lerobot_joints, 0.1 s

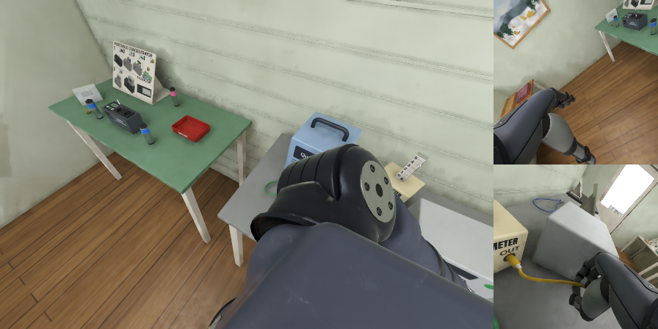R joints -51 8 59 101 6 -105 131, -157 -571 85, -18 -12 -98, -98 11 17, 0, tips 17 41 107, 19 51 108, 7 45 63, -11 43 56, -22 42 51. L joints 72 52 -36 134 70 -114 62, 430 218 480, 0 0 -100, -100 0 0, 96, tips 15 12 123, 21 -106 124, 4 -106 125, -13 -107 122, -28 -104 102. Torso joints 842. Base. Head -58 50. Camera 91 -66 749, 34 -55 -77, -85 -53 0
{"right_j1.pos": -50.9, "right_j2.pos": 7.9, "right_j3.pos": 59.4, "right_j4.pos": 101.0, "right_j5.pos": 6.3, "right_j6.pos": -104.5, "right_j7.pos": 131.2, "right_grip.pos": 0, "right_thumb_x.pos": 17.1, "right_thumb_y.pos": 41.5, "right_thumb_z.pos": 106.9, "right_index_x.pos": 19.2, "right_index_y.pos": 51.1, "right_index_z.pos": 107.9, "right_middle_x.pos": 6.6, "right_middle_y.pos": 45.0, "right_middle_z.pos": 62.9, "right_ring_x.pos": -10.6, "right_ring_y.pos": 43.2, "right_ring_z.pos": 55.6, "right_little_x.pos": -22.2, "right_little_y.pos": 41.5, "right_little_z.pos": 50.8, "left_j1.pos": 71.6, "left_j2.pos": 52.1, "left_j3.pos": -36.5, "left_j4.pos": 133.8, "left_j5.pos": 69.8, "left_j6.pos": -113.6, "left_j7.pos": 62.1, "left_grip.pos": 100, "left_thumb_x.pos": 15.1, "left_thumb_y.pos": 12.0, "left_thumb_z.pos": 123.1, "left_index_x.pos": 21.1, "left_index_y.pos": -105.7, "left_index_z.pos": 124.2, "left_middle_x.pos": 4.0, "left_middle_y.pos": -106.2, "left_middle_z.pos": 125.3, "left_ring_x.pos": -12.5, "left_ring_y.pos": -106.9, "left_ring_z.pos": 121.6, "left_little_x.pos": -28.1, "left_little_y.pos": -104.4, "left_little_z.pos": 102.2, "t1.pos": 841.7, "forward.pos": 0.0, "left.pos": 0.0, "turn_left.pos": 0.0, "pan.pos": -57.9, "tilt.pos": 49.9}

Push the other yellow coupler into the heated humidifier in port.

{"right_j1.pos": -50.9, "right_j2.pos": 7.9, "right_j3.pos": 59.3, "right_j4.pos": 100.9, "right_j5.pos": 6.3, "right_j6.pos": -104.4, "right_j7.pos": 131.3, "right_grip.pos": 0, "right_thumb_x.pos": 18.9, "right_thumb_y.pos": 50.5, "right_thumb_z.pos": 101.1, "right_index_x.pos": 21.1, "right_index_y.pos": 42.3, "right_index_z.pos": 102.2, "right_middle_x.pos": 6.6, "right_middle_y.pos": 45.0, "right_middle_z.pos": 63.5, "right_ring_x.pos": -9.9, "right_ring_y.pos": 42.6, "right_ring_z.pos": 56.1, "right_little_x.pos": -21.0, "right_little_y.pos": 40.7, "right_little_z.pos": 51.4, "left_j1.pos": 71.3, "left_j2.pos": 52.2, "left_j3.pos": -36.6, "left_j4.pos": 133.9, "left_j5.pos": 69.6, "left_j6.pos": -113.4, "left_j7.pos": 62.1, "left_grip.pos": 100, "left_thumb_x.pos": 15.1, "left_thumb_y.pos": 12.0, "left_thumb_z.pos": 123.1, "left_index_x.pos": 21.1, "left_index_y.pos": -105.7, "left_index_z.pos": 124.2, "left_middle_x.pos": 4.0, "left_middle_y.pos": -106.2, "left_middle_z.pos": 125.3, "left_ring_x.pos": -12.5, "left_ring_y.pos": -106.9, "left_ring_z.pos": 121.5, "left_little_x.pos": -28.1, "left_little_y.pos": -104.4, "left_little_z.pos": 102.2, "t1.pos": 846.3, "forward.pos": 0.2, "left.pos": 0.0, "turn_left.pos": 0.0, "pan.pos": -57.8, "tilt.pos": 49.9}
